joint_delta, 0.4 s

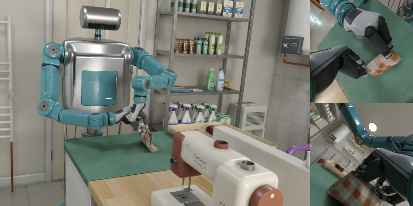R joints 32 10 -44 79 118 -51 -90, 405 121 979, -2 84 -54, -2 53 84, 0, tips 14 33 124, 21 45 124, 4 46 125. L joints 77 16 -78 76 72 -93 -31, 494 114 968, -1 61 -80, -2 79 61, 1, tips 15 -33 124, 21 -49 125, 5 -50 125. Torso joints 365. Base. Camera 1838 -492 1417, -88 43 -21, 42 90 7

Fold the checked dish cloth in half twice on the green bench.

R489524505513497494502501t502511497i500494498m500498498 L497468493469490505502499t502482494i499511495m500505498 B500500500
